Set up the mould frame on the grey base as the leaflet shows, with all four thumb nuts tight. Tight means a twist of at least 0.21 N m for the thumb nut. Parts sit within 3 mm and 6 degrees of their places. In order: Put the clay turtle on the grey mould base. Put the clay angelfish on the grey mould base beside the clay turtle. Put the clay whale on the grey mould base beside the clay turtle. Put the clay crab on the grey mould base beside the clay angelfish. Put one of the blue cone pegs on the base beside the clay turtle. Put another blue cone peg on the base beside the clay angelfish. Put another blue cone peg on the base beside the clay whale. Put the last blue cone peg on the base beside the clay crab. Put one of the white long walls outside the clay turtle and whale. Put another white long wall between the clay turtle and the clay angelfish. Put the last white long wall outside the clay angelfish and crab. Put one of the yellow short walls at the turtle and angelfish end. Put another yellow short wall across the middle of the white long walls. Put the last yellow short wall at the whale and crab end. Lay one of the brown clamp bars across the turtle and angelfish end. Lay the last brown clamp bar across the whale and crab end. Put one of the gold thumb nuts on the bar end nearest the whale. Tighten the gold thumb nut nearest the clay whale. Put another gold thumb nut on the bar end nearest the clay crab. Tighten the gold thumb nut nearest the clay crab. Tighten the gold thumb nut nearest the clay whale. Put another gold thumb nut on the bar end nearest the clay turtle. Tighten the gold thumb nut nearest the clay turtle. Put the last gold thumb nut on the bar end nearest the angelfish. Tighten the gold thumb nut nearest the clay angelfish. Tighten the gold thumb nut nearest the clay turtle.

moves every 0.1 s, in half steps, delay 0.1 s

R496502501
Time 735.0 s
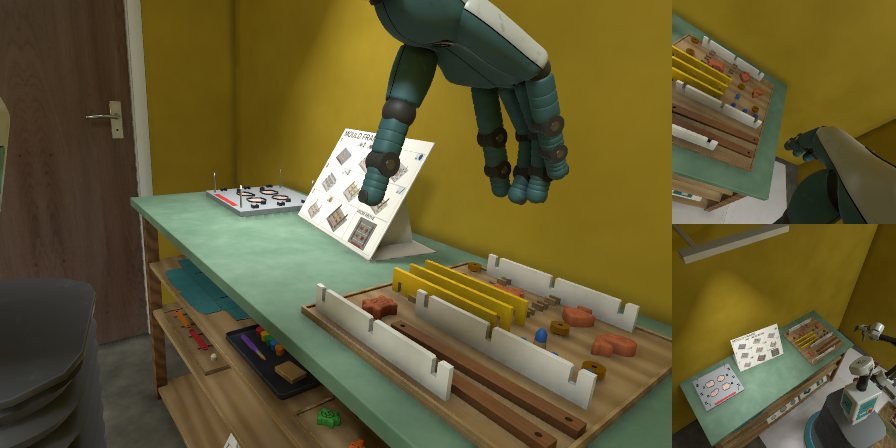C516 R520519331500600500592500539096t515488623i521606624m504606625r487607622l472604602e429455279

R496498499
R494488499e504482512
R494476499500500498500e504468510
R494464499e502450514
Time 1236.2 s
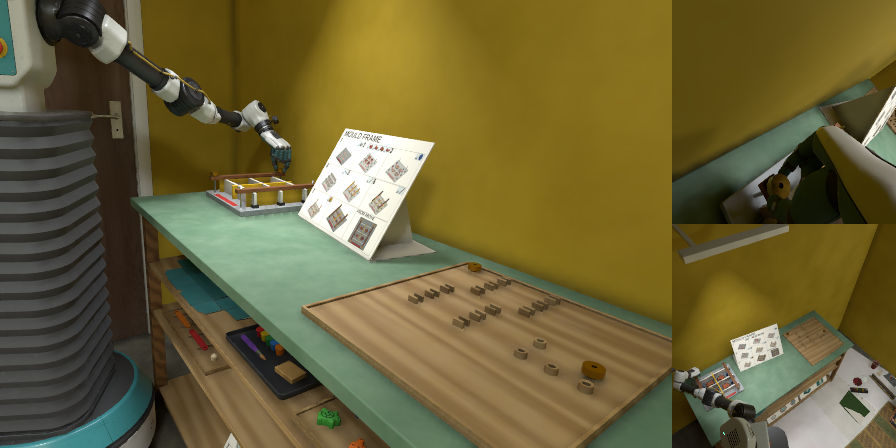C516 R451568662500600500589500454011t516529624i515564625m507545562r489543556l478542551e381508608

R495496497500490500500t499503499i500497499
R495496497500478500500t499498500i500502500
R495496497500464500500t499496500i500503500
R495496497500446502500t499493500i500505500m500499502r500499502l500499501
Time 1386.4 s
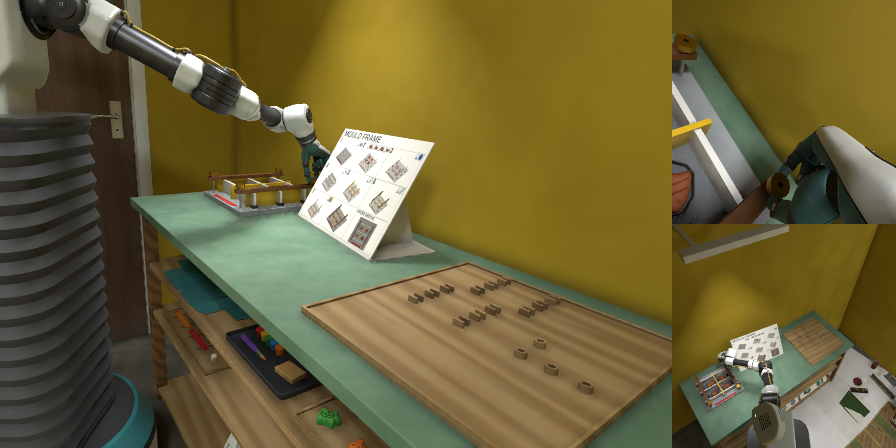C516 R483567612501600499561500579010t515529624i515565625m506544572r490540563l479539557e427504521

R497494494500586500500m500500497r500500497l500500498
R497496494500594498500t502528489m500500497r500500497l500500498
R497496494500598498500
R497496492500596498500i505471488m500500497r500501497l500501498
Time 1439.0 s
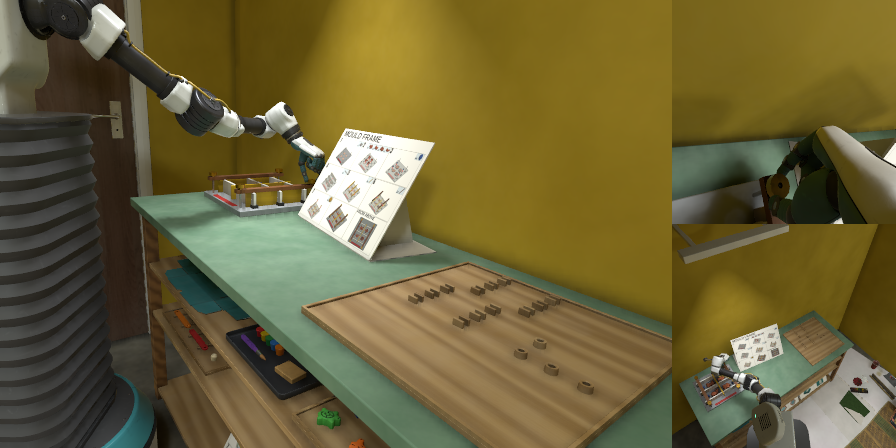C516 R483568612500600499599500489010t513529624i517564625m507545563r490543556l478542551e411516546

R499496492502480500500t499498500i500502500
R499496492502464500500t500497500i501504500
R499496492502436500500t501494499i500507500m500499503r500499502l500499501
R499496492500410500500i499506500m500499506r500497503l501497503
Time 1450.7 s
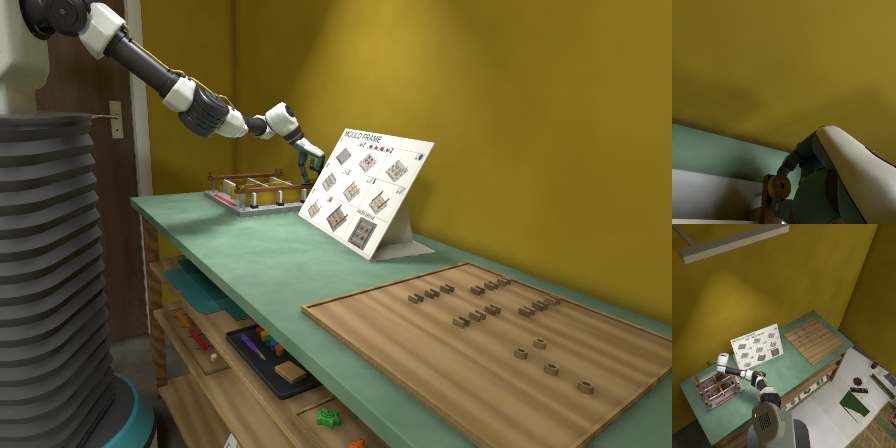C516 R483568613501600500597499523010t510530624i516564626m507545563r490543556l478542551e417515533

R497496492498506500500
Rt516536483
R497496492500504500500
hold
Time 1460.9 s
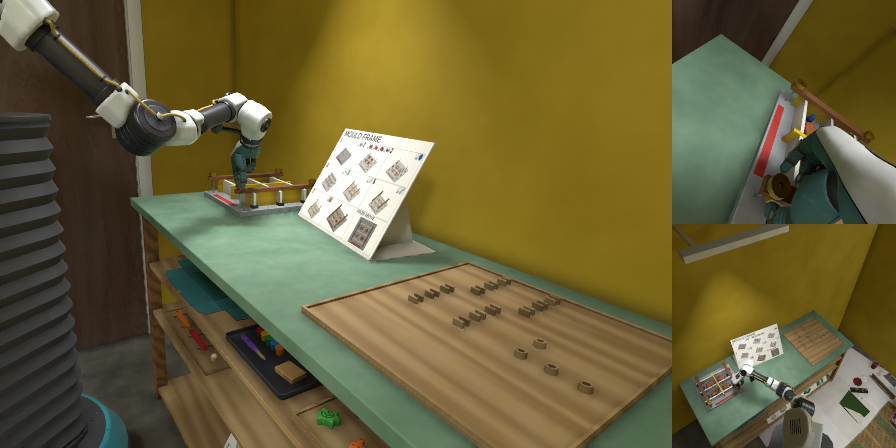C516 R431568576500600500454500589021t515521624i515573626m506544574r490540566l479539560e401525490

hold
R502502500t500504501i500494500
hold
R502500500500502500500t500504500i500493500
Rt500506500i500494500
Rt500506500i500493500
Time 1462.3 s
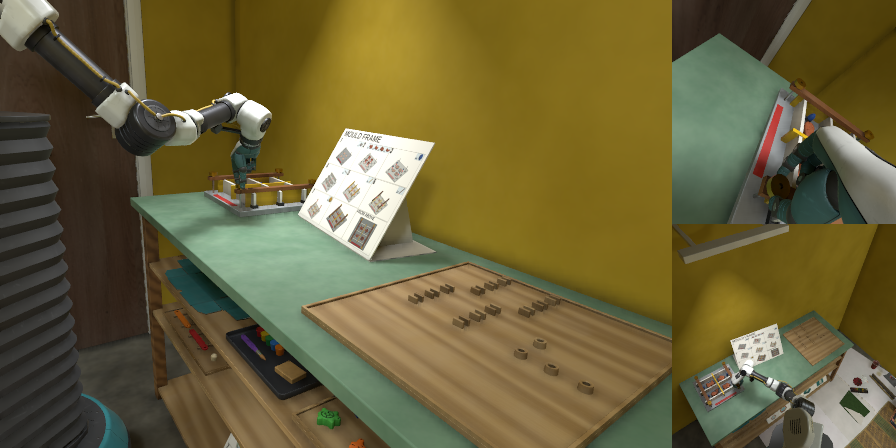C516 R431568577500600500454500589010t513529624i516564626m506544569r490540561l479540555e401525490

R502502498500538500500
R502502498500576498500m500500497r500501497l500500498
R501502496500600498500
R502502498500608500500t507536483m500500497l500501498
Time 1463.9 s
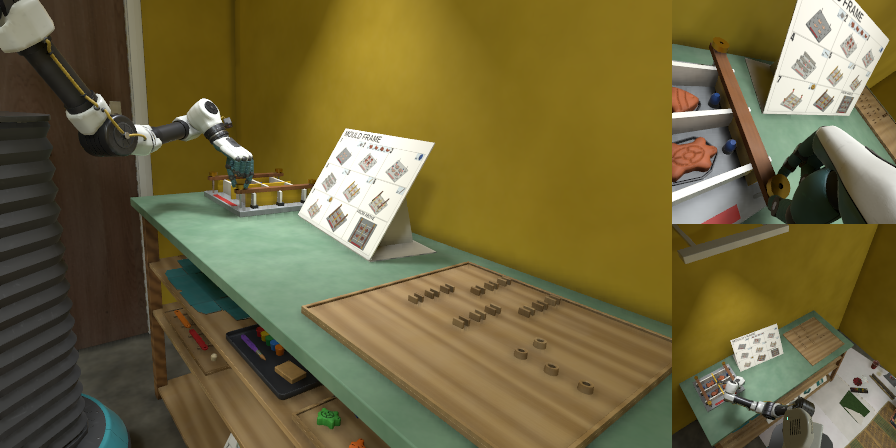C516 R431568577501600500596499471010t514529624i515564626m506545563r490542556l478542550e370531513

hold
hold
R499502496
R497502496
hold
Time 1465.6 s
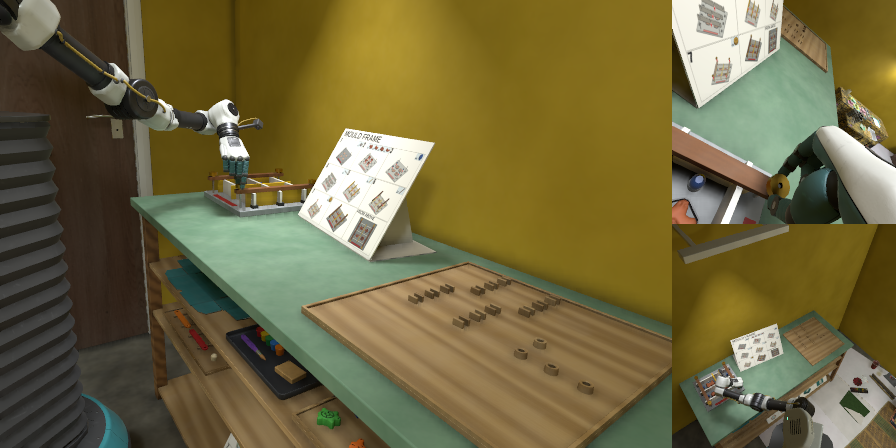C516 R431568577500600499547499412010t515529624i515564626m506545563r490542556l478542550e376510532

R497502496502512502500
R497502496502506502500
hold
hold
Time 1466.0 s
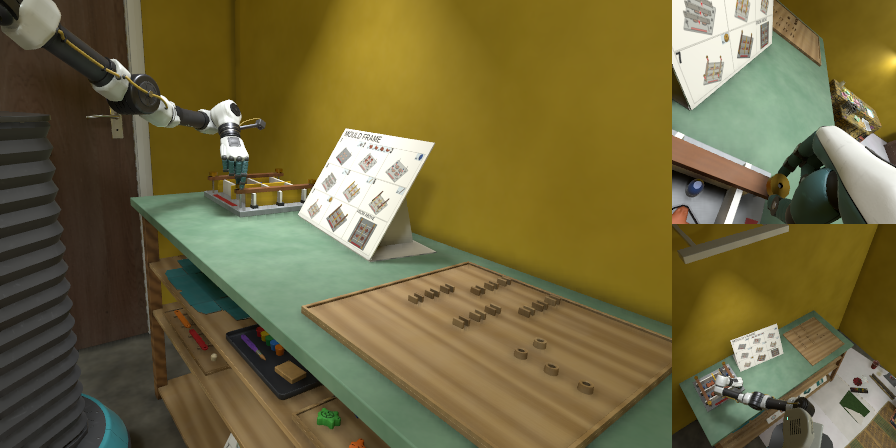C516 R431568577500600500542500409010t515529624i515564626m506545563r490542556l478542550e376508534

R498504498500496500500t505528490i505471488
R500504498500490500500t502510497i502489497
R500504498502478502500t500499500i499501500
R500504498502464502500t500496500i499502500
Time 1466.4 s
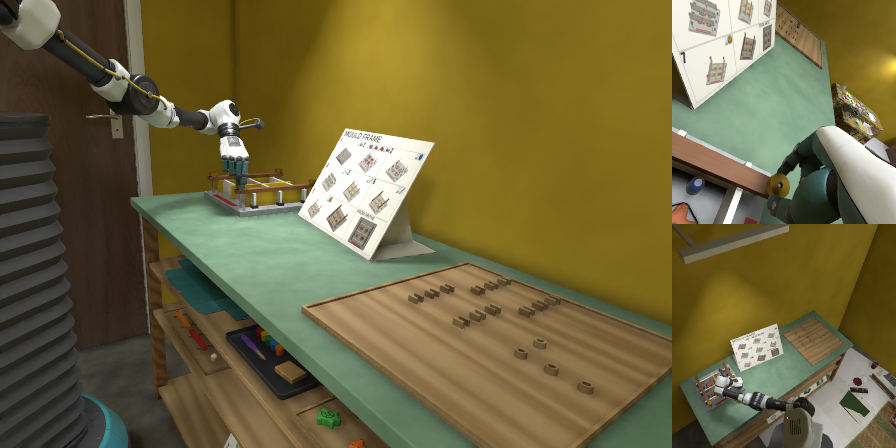C516 R431568577500600500550500414013t515528624i515567626m506545563r490542556l478542550e376510532

R499504496500442502500t500495500i500504500
R499502496500426500500t500493500i500505499m500498503r500500503l501498504
R501502496502412500500t500496501i500504499m500498507r500499503l500499503
R501502496502400500500i500502499m500499509r500498507l501498505
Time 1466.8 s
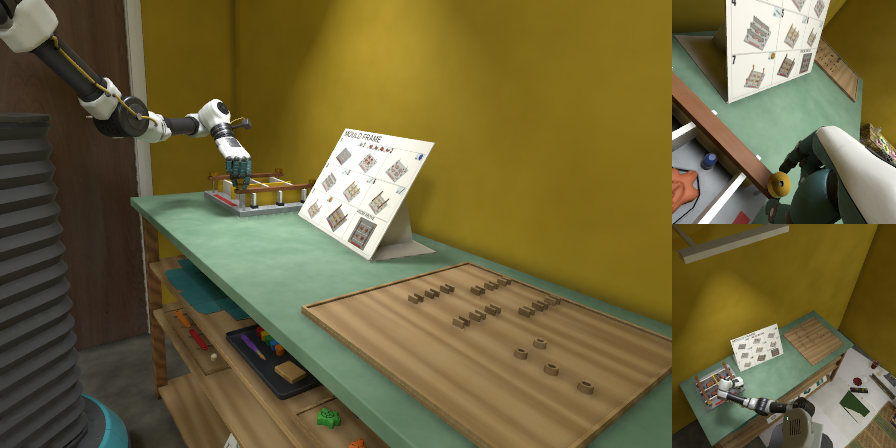C516 R431568577499600500582501443020t515522624i515572625m506543566r490542558l478540553e371525520

R501502494500394500500i500499500r500500504l500499503
R501500496500390498500i500499500m500501504r500500503
R503502495500388498500r500500502l500500502
R503502495502390500500r500500502
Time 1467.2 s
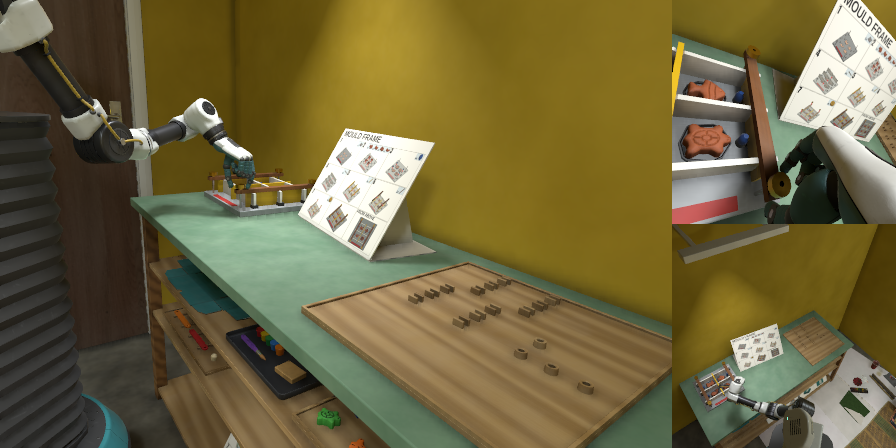C516 R431568577500600499597500524020t515522625i515572625m506544573r490541563l478539557e370537503

R502502498502390502500r500500502l501500502
R502500498502388502500m500500501r500500502l501500502
R502502498500388500500
R503502495500388500500r500499501
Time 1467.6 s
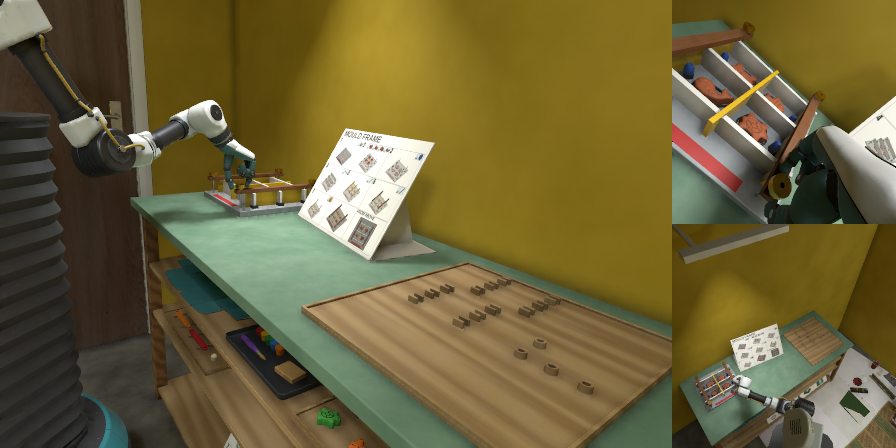C516 R431568577501600499561500579020t515522625i515572625m507544574r490541565l479539559e381538487

R502502498500390502500
R504500497501392504500
R504502497501394504500
R504500497501396504500
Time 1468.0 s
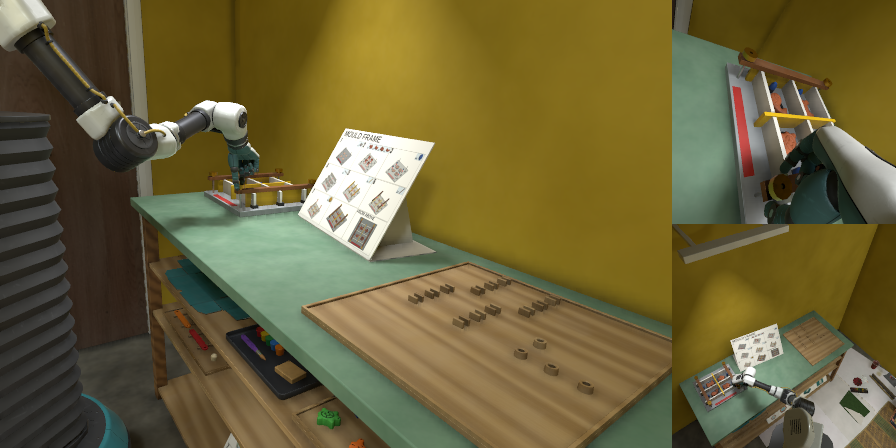C516 R431568577501600499491501600020t515522625i515572625m507544574r490540566l479539559e396530484

R502500498503406504500
R502498498503442504500
hold
hold
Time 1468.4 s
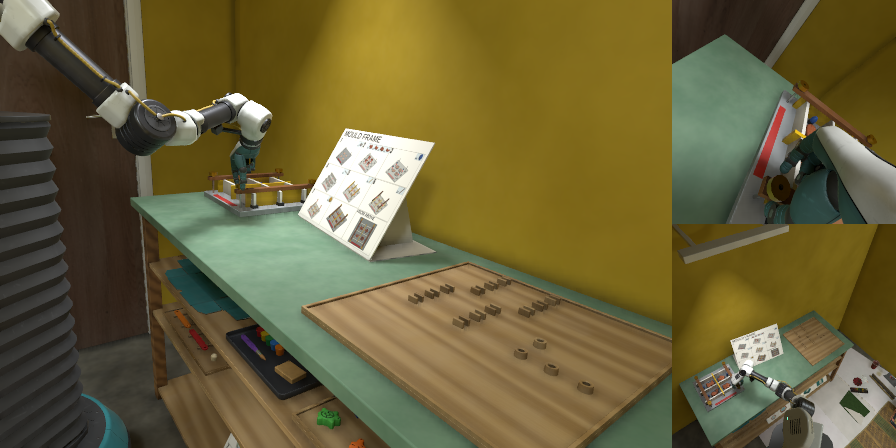C516 R431568577500600501450500586020t515522625i515572625m507544574r490540566l479539559e401524491

R501500496500500500500
R502502498
hold
Rt500504499i500498500
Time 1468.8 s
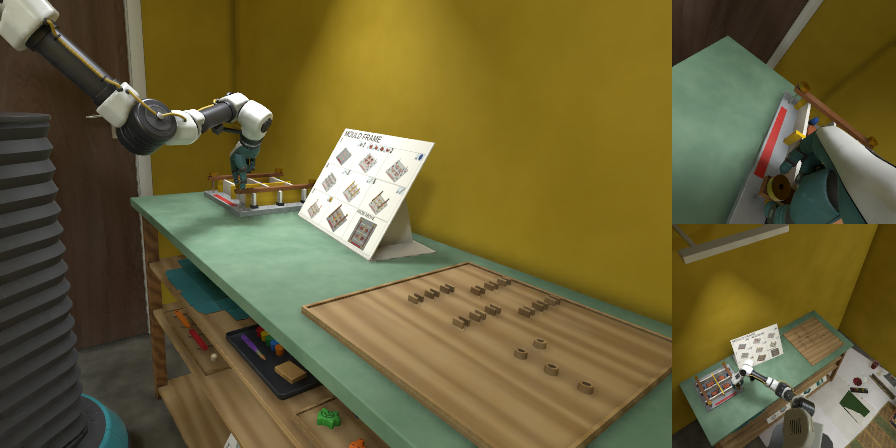C516 R431568577501600500450500586020t515522625i515572625m507544574r490540566l479539559e401524491

Rt500507499i500496500
R504502497500498500500t500506500i500496500
Rt500501500i500496500
R504502497t500498500i500496500
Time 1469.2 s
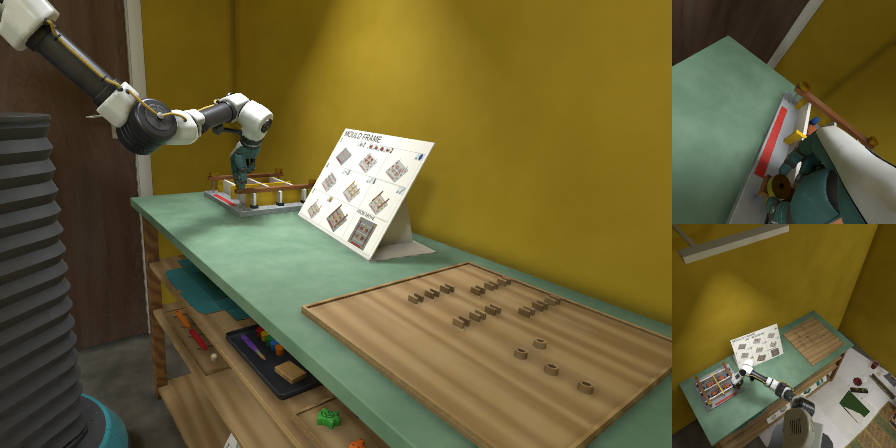C516 R431568577501600500449500586014t515527625i515568625m507544574r490540566l479539559e401524492

Ri500496500
Rt500501500i500499500
Rt501517496i502485496m500500498r500500499l500500499
Rt503530490i505473489m500500497r500500497l500500497
Rt504536484i506466483m500500497l501500497
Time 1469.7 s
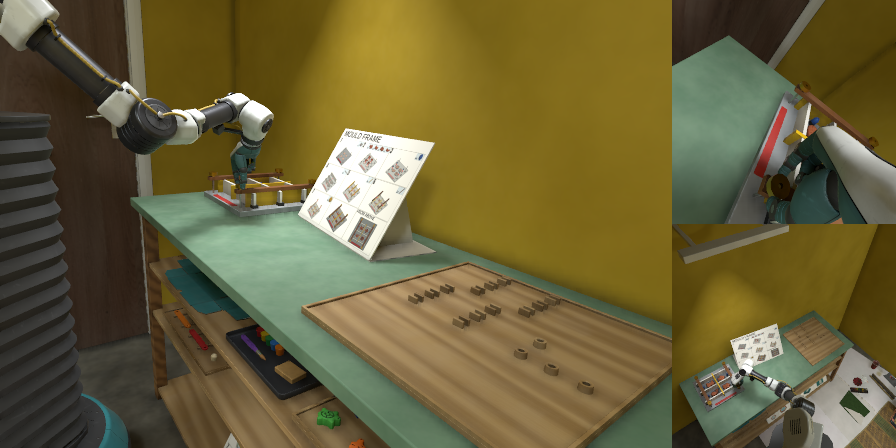C516 R431568577501600500449500586010t515529624i519565626m507544573r490540565l478539558e401524492

Rt504534485i502466482m500500497r500500497
Rt509533485i498466482m500500497r500500497l501501498
R502500498500510500500t511534485i502467483m500500497l500500498
R504500497500548500500t512534485i504467484m500500497r500500497l500500498
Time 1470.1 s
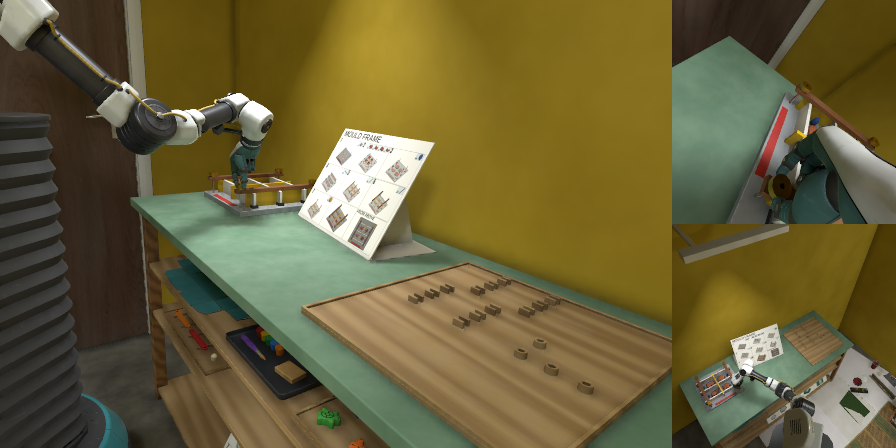C516 R431568577500600500451500587009t510529623i517564625m507544569r490540561l479540555e401524491

R504500497500576500500t512535485m500500497r500501497l500500498
R501500496502558500500
R502500498502524500500m500500497r500501498l500501498
hold
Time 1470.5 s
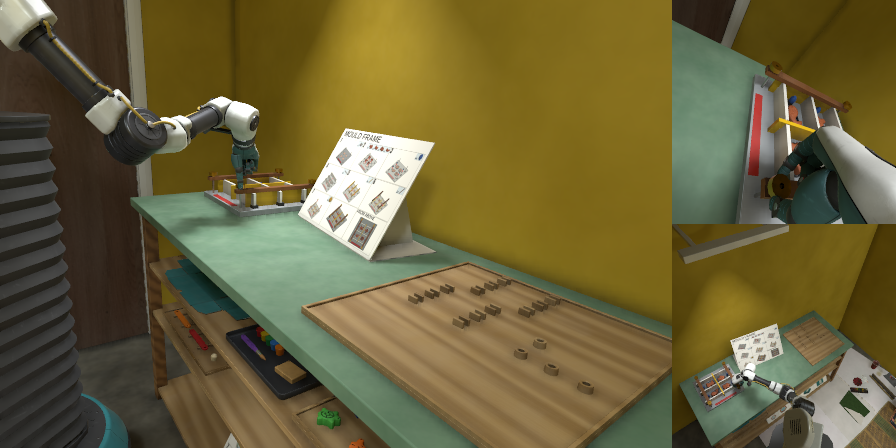C516 R431568577500600500484500599010t513529624i516564625m507544565r490541558l478540552e398529484

hold
Rt510535484i506467484m500501498r500501499l500501499
R502500498500502500500
R501500496500504500500
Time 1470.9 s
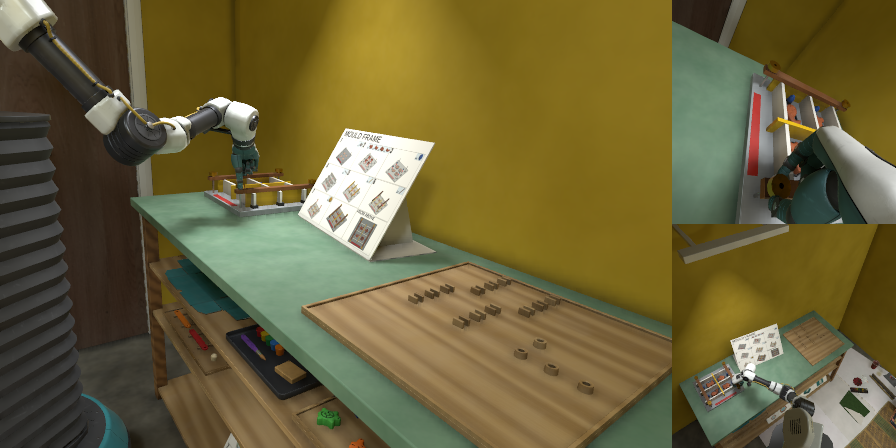C516 R431568577500600500484500599010t514529624i515564625m507545563r490542557l478541551e398529484

R501500496500506500500r500501499
hold
R501500496500504500500
hold
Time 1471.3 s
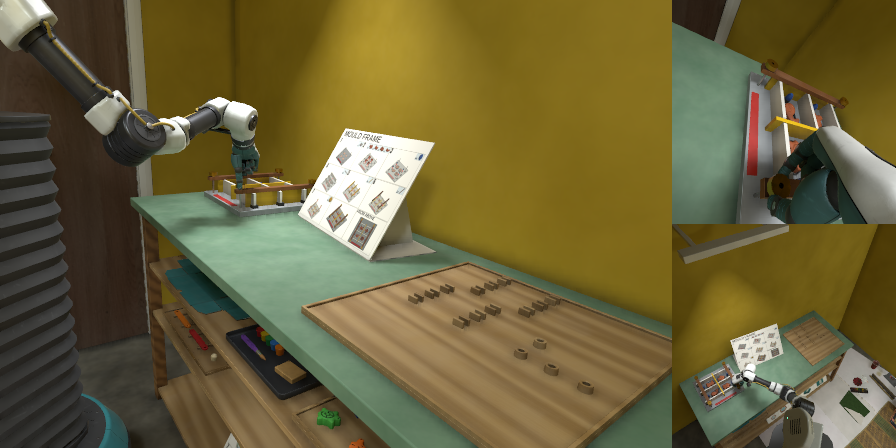C516 R431568577501600500487500599010t515529624i515564625m507545562r490543556l478542551e397529484

hold
R502500498500506500500
R502500498500512500500
R502500498500518500500
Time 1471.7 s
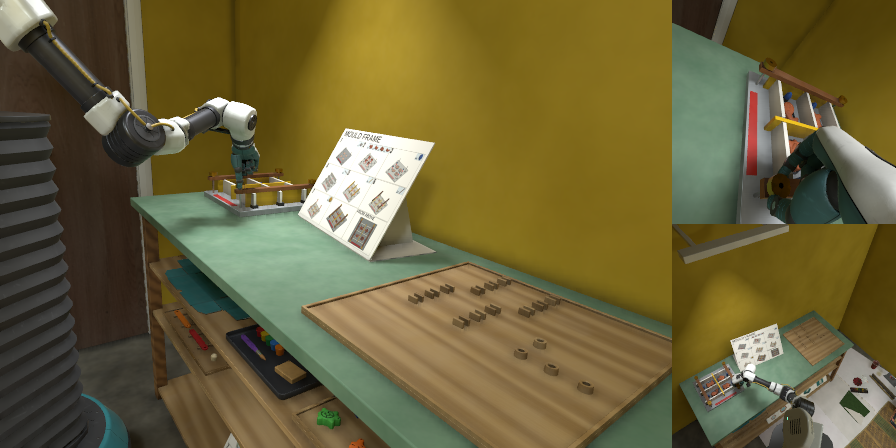C516 R431568577501600500492500600010t515529624i515564625m507545562r490543556l478542551e397530483

R501500496500516500500
R501500496502512500500
hold
hold
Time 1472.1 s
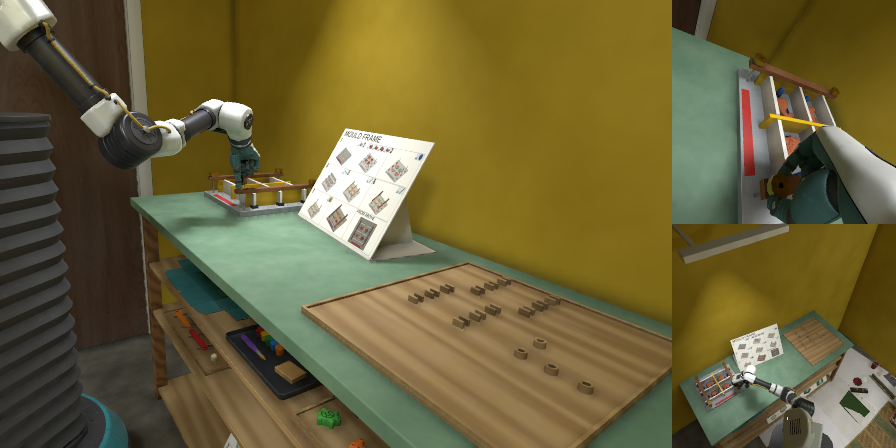C516 R431568577501600500499500600010t515529624i515564625m507545562r490543556l478542551e396531482

hold
R502500498500490500500t504518494i503482494
R502500498500480500500t499500500i500499500
R502500498500482502500t500498500i500502500
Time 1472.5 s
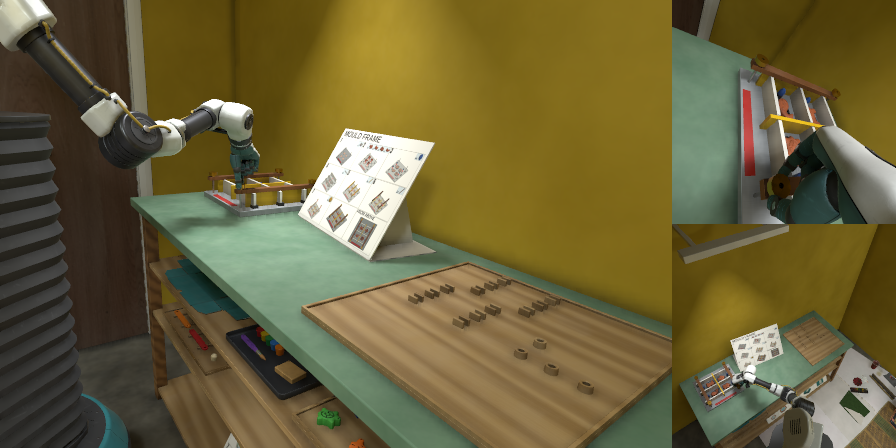C516 R431568577501600500492500600012t515528624i515565625m507545562r490543556l478542551e397530483

Rt500496500i500504500
Rt500494500i500506500m500499503r500499502l500499501
Ri500506500m500499507r500497503l500500503
Rt500497500i500502500m500498507r500498506l500499503
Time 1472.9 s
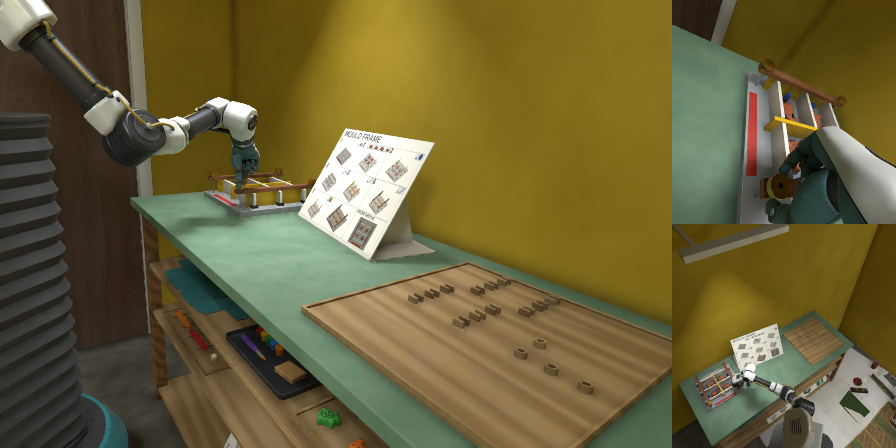C516 R431568577500600500489500599020t515522624i515571625m507544566r490541558l478541552e397529484

Rt501500500m500500506r500499504l501498506
Rt500501500m500500505r500500503
R501502496r500500502l500500503
Rr500500502l500500502
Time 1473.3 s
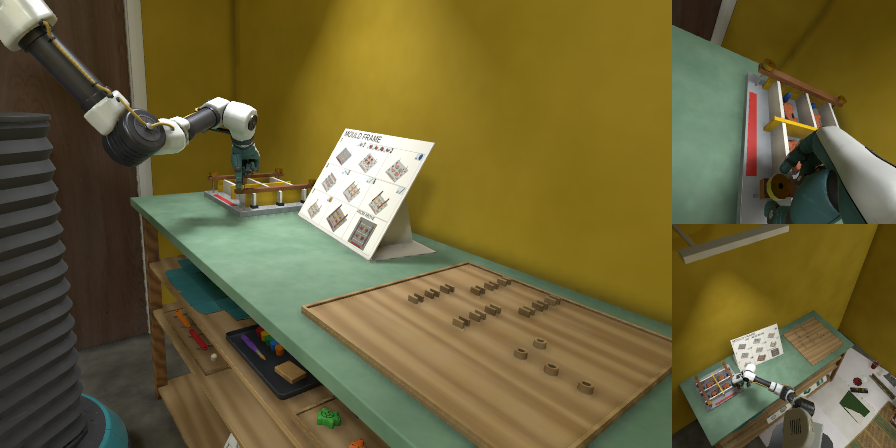C516 R431568577500600500489500599020t515522624i515572625m506543573r490540564l478539559e397529483

Rm499501501r500500502
Rr500500502
Rr500500502
Rm500500501
Rt500504500i500495500
hold
Rt500504500i500495500
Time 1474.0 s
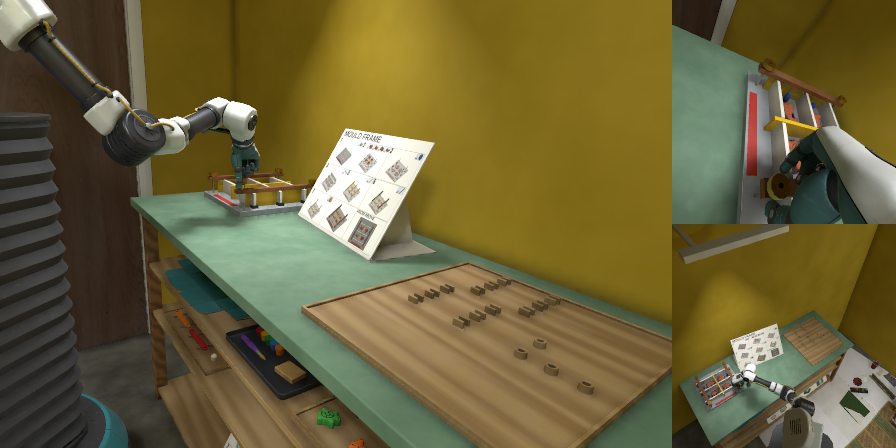C516 R431568577500600500489500599015t515525624i515568625m506543574r490540566l478539559e397530483

Rt500503500i500495500
Rt500503500i500495500
Rt500499500i500498499
Rt501513497i502486496m500500498r500501499l501500499
Rt503527490i505473489m500500497r500500497l501500497
R503500495t504536484i506465483m500500497
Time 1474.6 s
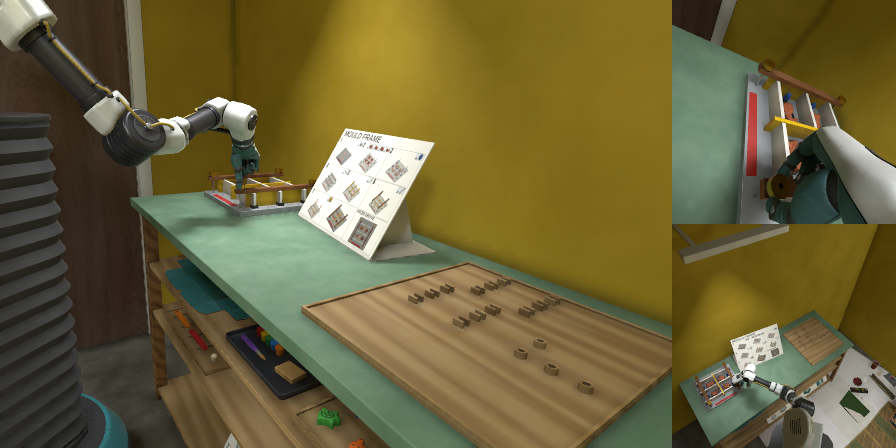C516 R431568577500600500489500599010t515528624i518565625m506544573r490540565l479539558e397529483

R501500496t504534485m500500497r500500497l501500497
R502500498500500498500m500500497r500500497l500500498
R506500497t506533485i503466483m500500497l500500498
Rt507534485m500500497r500500497l500500498
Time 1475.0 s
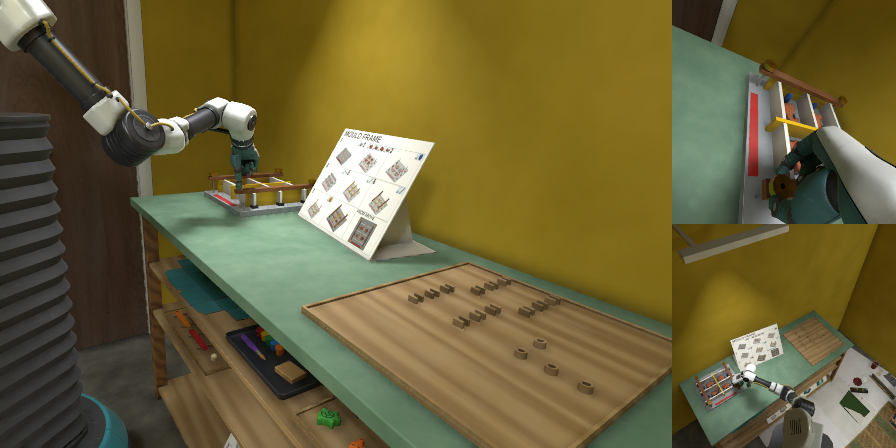C516 R430568577500600500489500599009t513529624i518564625m506544569r491540561l479539555e397530483

R508500497500506500500
R508500497500534500500t508534485m500500497r499501497l500501498
R508500497500562498500
R508500497502554498500i505467484m500500497l500501498
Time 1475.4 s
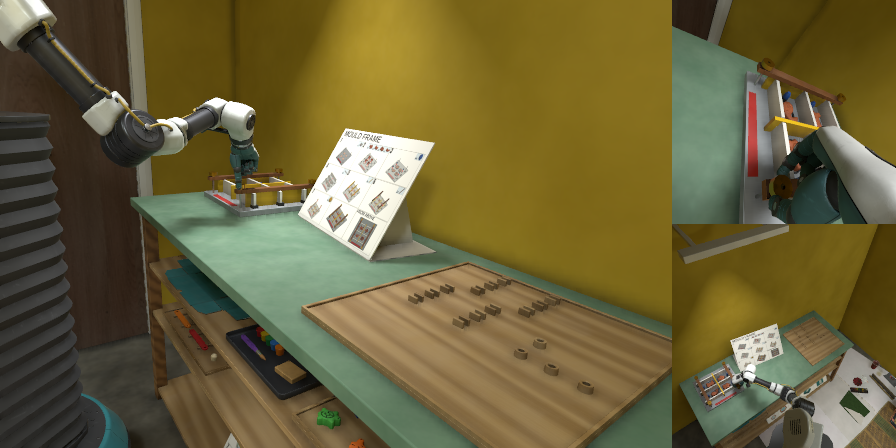C516 R431568577500600500509500600009t512529624i517564625m506544565r490541558l479540553e394532482

hold
Rt512534485m500501498r500501499l500501499
hold
hold
R505500495500508498500t514534484r500502499
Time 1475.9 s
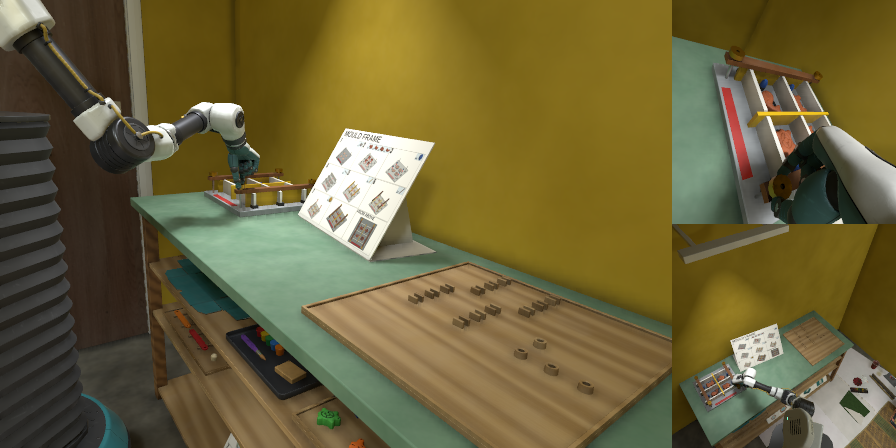C516 R431568577500600500519500598010t510529623i516564625m506545563r490541557l478541551e392534482

R505500495500514500500
R505500495500518500500
R505500495500516500500
R503500495500512498500
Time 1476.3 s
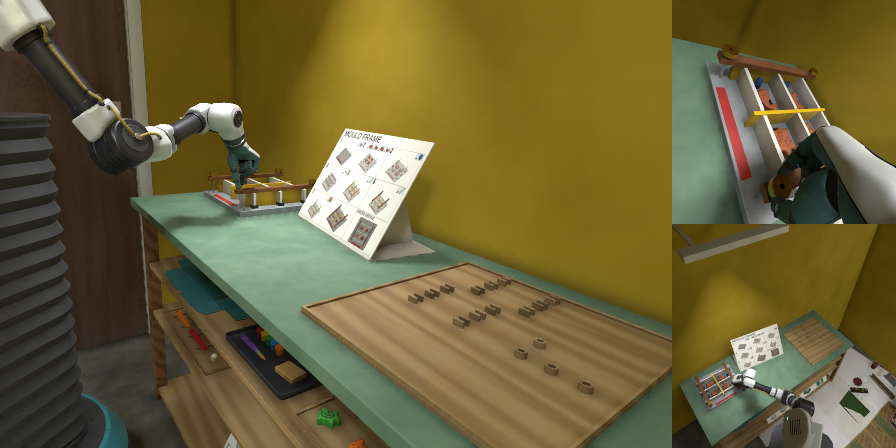C516 R431568577500600501528500596010t510529623i516564625m506545563r490543556l478541551e390535482

Rt516535484
hold
R505500495
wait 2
R505500495498504500500t518535484i506468485
R503500495498506500500
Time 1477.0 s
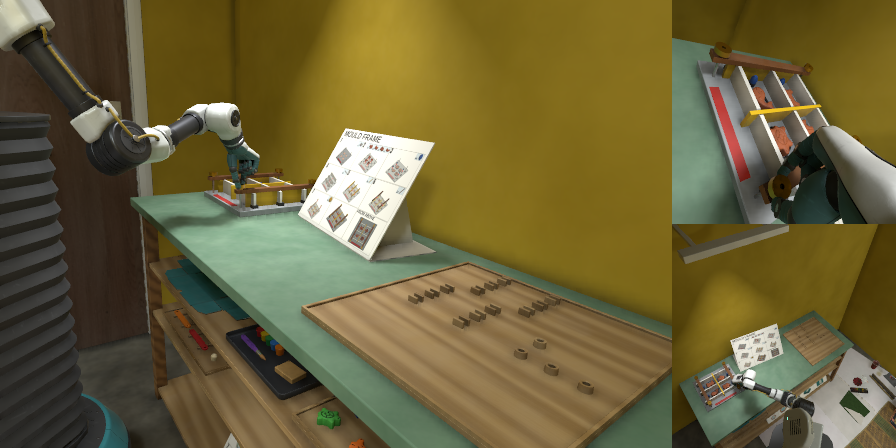C516 R431568577500600500530500595010t510529623i516564625m506545563r490543556l478541551e390535482

hold
R503500495500506500500
Rt518536483
hold
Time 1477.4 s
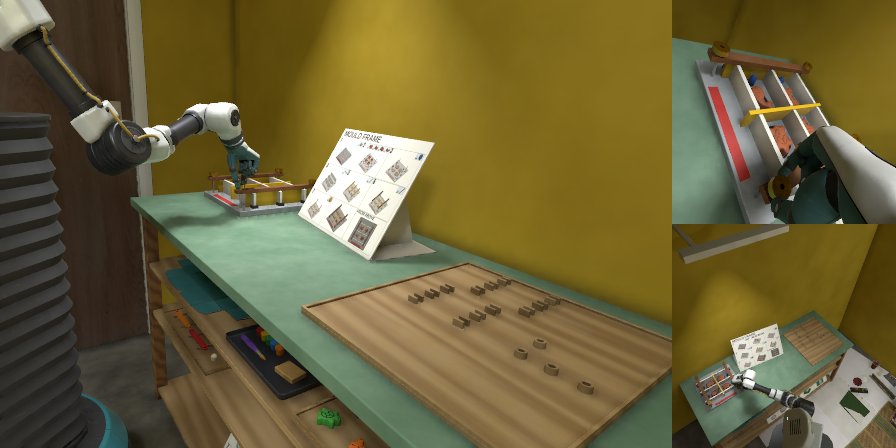C516 R431568577500600500531500595010t510529623i515564625m506545563r490543556l478541551e389535483

hold
R503500495500500498500t511519494i502483494
R495500497500492500500t496499500i501500500
R494500499500480500500t495497500i500502500
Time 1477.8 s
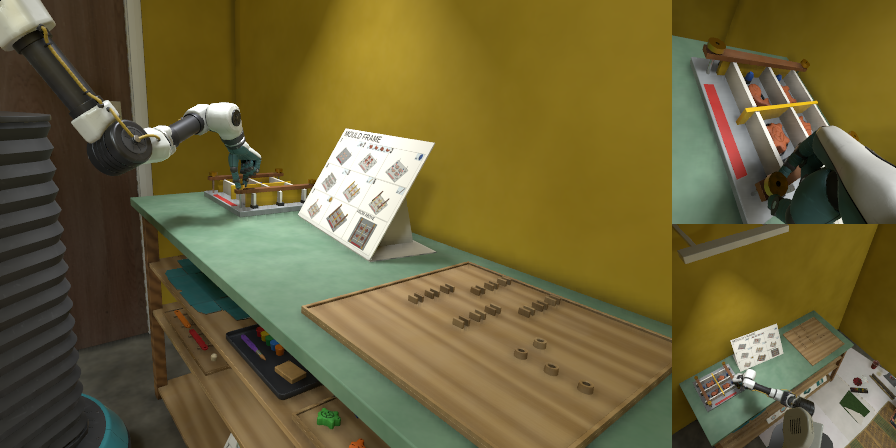C516 R432568576501600500530500595011t513529623i515566625m506545563r490543556l478541551e390535482

R496500499500466502500t497495500i501503500
R500502498500446502500t500492500i500505500m500499503r500499502l500499501
R503502495500436502500t503494500i500506500m500499506r500500504l500499504
R504500497502454500500t504497501i500502500m500500506r500499504l500499503
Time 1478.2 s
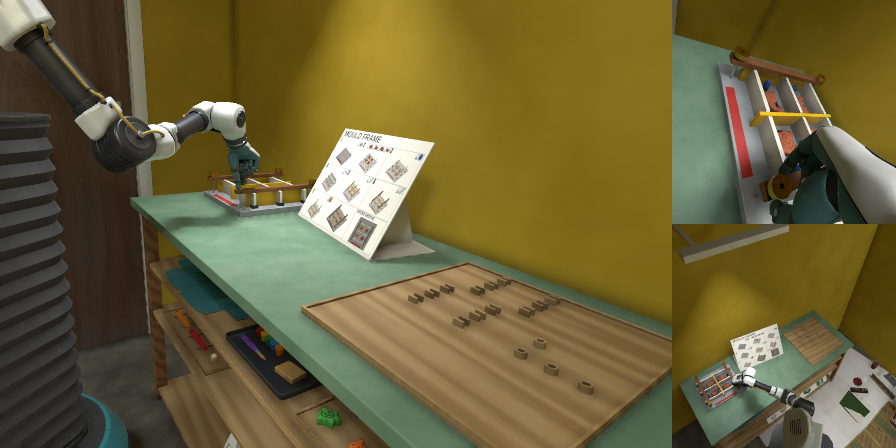C516 R431568577500600499504501600019t511523624i515570625m506544564r490542557l478541552e396531483

R502500498502480500500t503500501m500500506r500498506l501499505
Rm500500506r500498505l501499504
Rt501501500m500500502r500499504l501499504
Rm500500502
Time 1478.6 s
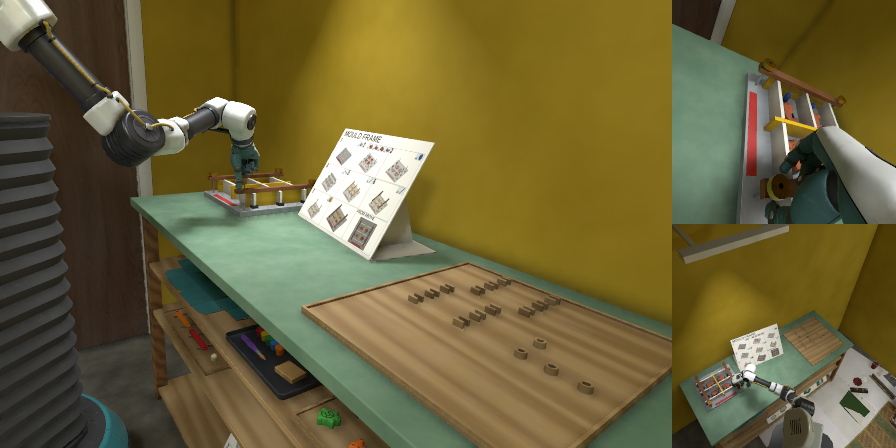C516 R431568577501600500489500599021t514521624i515572625m506543573r490540564l479539558e397530483

R504502497500502502500t501505500i500496500m500500502r500500502
R503502495500504502500m500500502l500500501
R503502495500506500500t500505500i499496500
Rt500504500i499496500
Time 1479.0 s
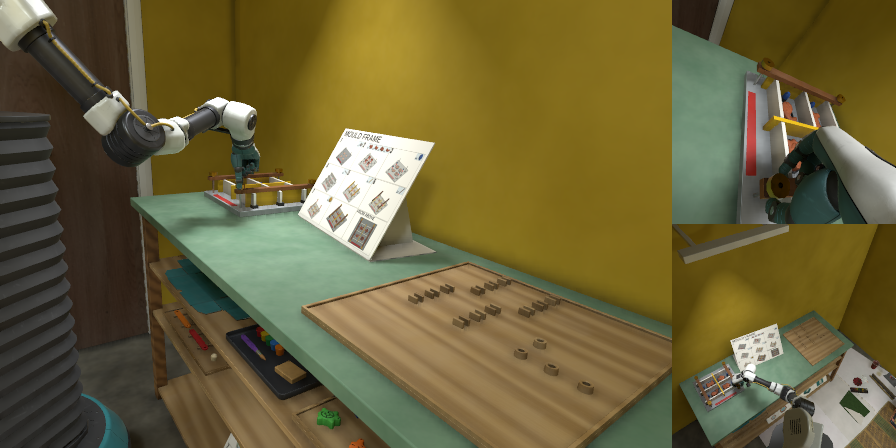C516 R431568577500600500491500600014t515526624i515568625m506543574r490540566l479539560e397530483

Rt500504500i500495500
Rt500502500i500501500
Rt501513496i502486496m500500499r500500499l500500499
Rt503526490i505473490m500500497r500500497l501500497
Rt504536484i506464483
Ri505465483m500500497r500500497l501501497
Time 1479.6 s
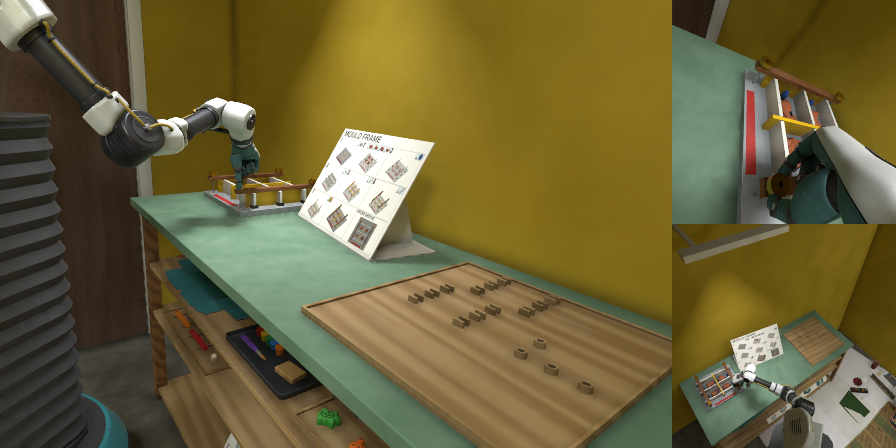C516 R432568577501600500492500600009t516530624i518566625m506544572r490540564l479539557e397530483

Ri504464482m500500497r500500497l501500497
R500500498i505465483m500500497r500500497l500500498
Rm500500497r500500497l500500498
hold
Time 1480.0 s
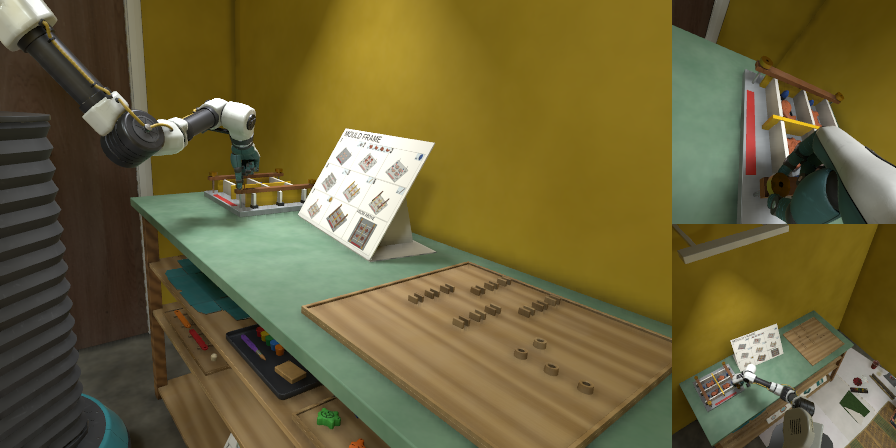C516 R431568577500600500492500600009t515530624i515565625m506544569r490540561l479539555e397530483

Rt505535484m500500497r500501497l500501498
hold
Rm500500497l500501498
Rm500501498r499501498
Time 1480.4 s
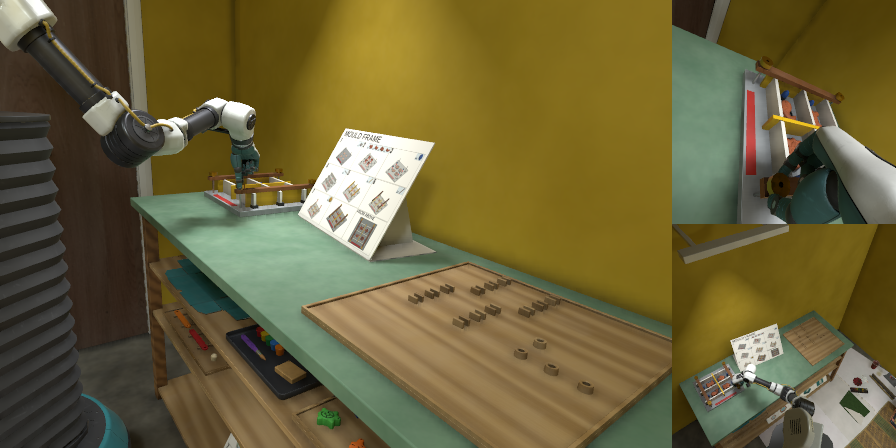C516 R431568577500600500492500600009t515530624i515565625m507544564r490541557l479540552e397530483

hold
hold
Rm500501499r500502499l500501499
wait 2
R502500498500526500500
R502498498500550500500
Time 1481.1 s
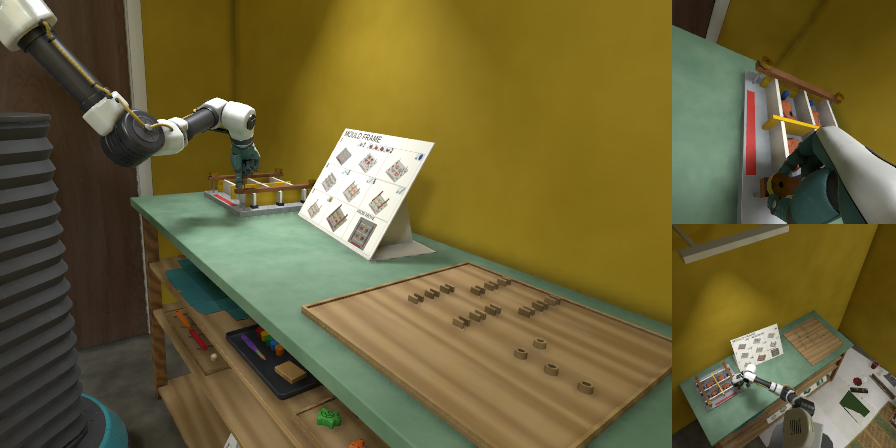C516 R431568577500600500497500600010t515530624i515565625m507545563r490543556l478542550e396531483

R502498498500542500500
R502500498502520500500
Rt510535484
R504498497
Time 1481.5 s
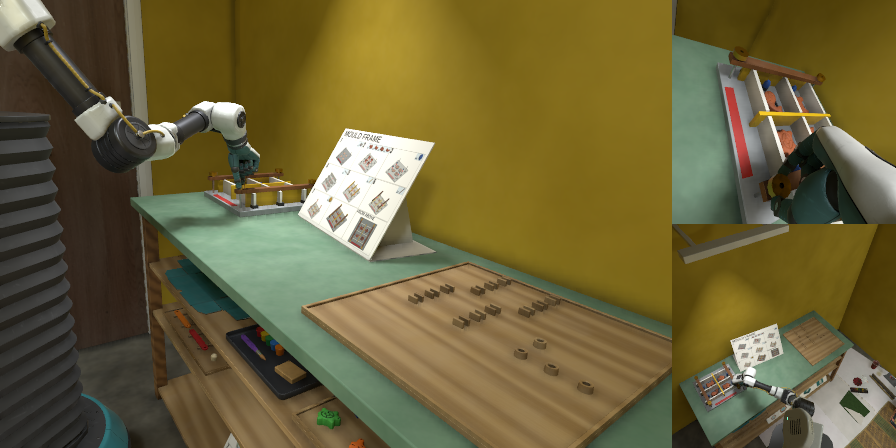C516 R431568577500600500516500599010t511530624i516565625m507545563r490543556l478542550e393533482

hold
R504500497500504500500
R504500497500512500500t512535483i506466484
R504498497500518500500
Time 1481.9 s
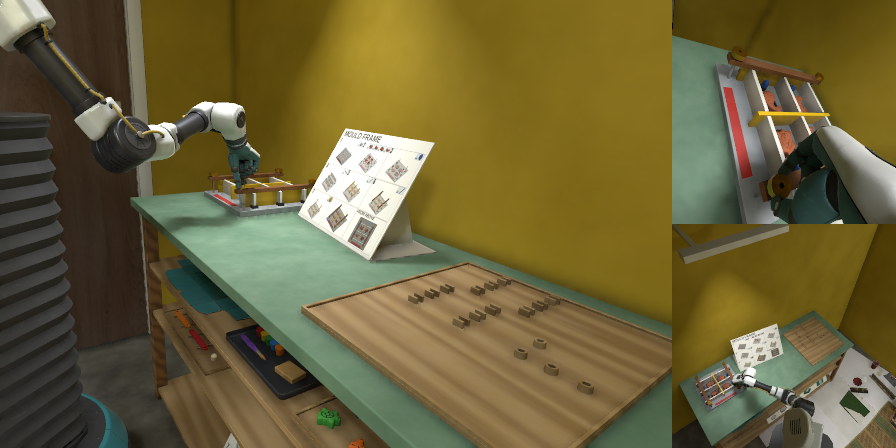C516 R431568577500600500519500598010t511530624i516565625m507545563r490543556l478542550e392533482

R504498497500520498500
R504500497500516498500
hold
Rt515536483i505467484
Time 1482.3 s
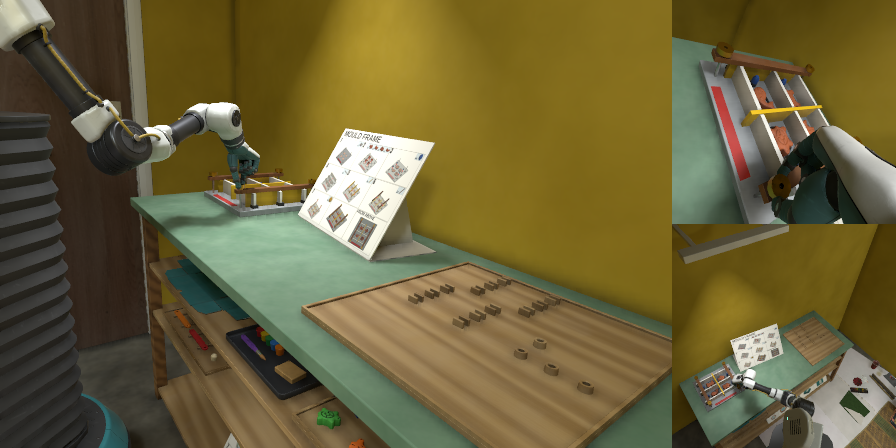C516 R431568577500600500529500596010t510530623i517564625m507545563r490543556l478542550e390535482

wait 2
R504498497500502500500
R504500497500504500500t516536483
R504500497500506500500
hold
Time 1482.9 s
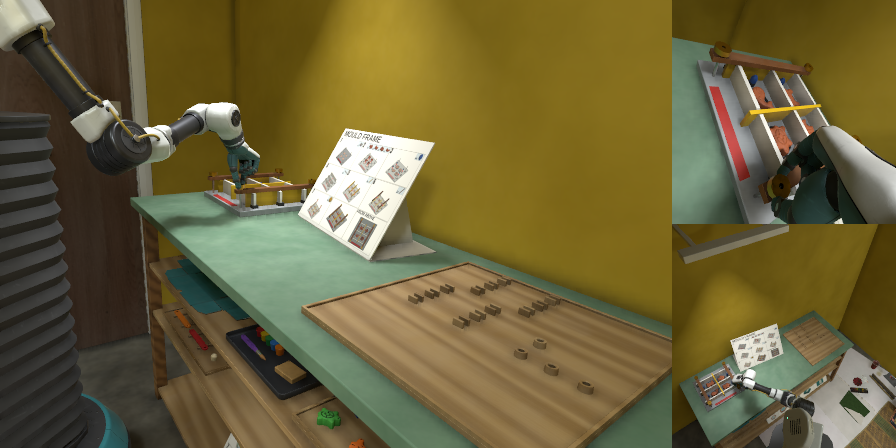C516 R431568577500600500530500595010t510530624i517564625m507545563r490543556l478542550e390535482

R504500497500504500500t518537483
hold
hold
R501500496500504500500
R501500496500508500500
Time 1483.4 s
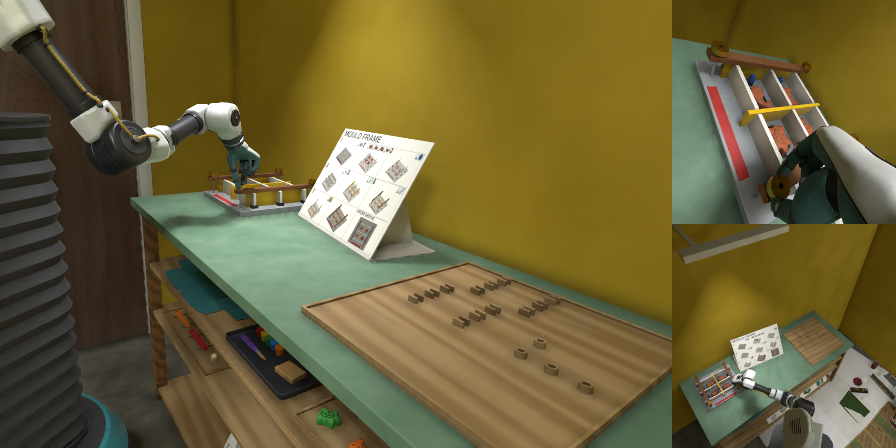C516 R431568577500600500531500595010t510529624i517564625m507545563r490543556l478542550e390535482

Rt519537482i505468485
hold
hold
Ri506469486
